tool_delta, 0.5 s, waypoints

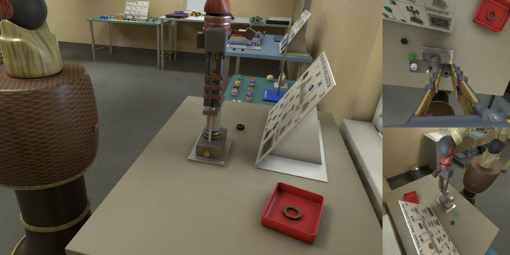R 66 268 730, 1 100 0, -10 0 -99, 27. Base. Camera 1263, 1 44 90, 100 -3 0

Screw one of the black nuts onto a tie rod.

R499501501500500499511 B500500500
